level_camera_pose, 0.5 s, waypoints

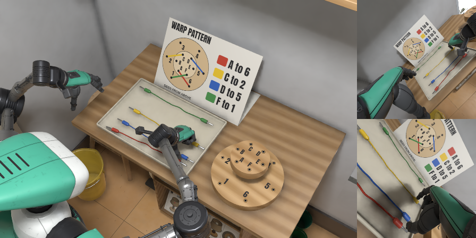R -42 1297 827, 19 98 -11, 44 1 90, 44, tips 15 8 125, 15 89 125, 6 44 74, -10 40 66, -21 39 60. L -366 1082 899, 0 100 0, -72 0 -69, 96, tips 15 12 123, 21 -106 124, 4 -106 125, -13 -107 122, -28 -104 102. Base. Camera 1356, -4 80 59, 100 5 0
R489824457519598489544501590044t500500500i500500500m500500500r500500500l500500500 L408770475500600500428500431096t500500500i500500500m500500500r500500500l500500500 B500500500

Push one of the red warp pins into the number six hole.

R485826452539589475551501586016t500518500i500477500m499500500
